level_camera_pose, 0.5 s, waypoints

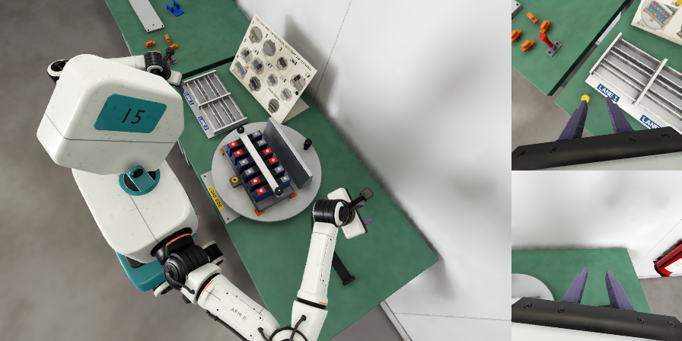R 386 813 249, 67 71 22, 31 0 -95, 42. L -300 1006 874, 8 94 34, 96 1 -26, 45. Base. Camera 1096, 6 90 43, 100 -6 0
R596703312567571522531500405042 L425751468508594534596501474045 B500500500

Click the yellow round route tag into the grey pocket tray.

R596703312567571521531500405042 L417756476507592538598500482045
